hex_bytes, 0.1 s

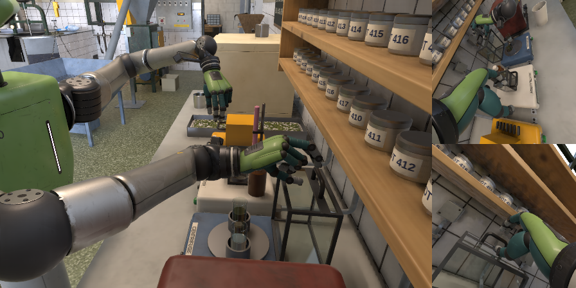R 183 305 525, 85 53 -8, 53 -85 -5, 38, tips 15 20 125, 24 72 126, 6 73 125, -10 41 66, -22 39 60. L -6 322 913, 0 100 -1, -38 1 92, 54, tips 15 -12 125, 23 -81 125, 7 -81 126, -10 -40 66, -21 -39 60. Camera 577, 0 43 90, 100 0 0

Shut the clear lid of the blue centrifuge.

7FE818863800800800AFC8008008008008008008008008008008008008008008008008008008008008006F4800800800800800800800800800800800800800800800
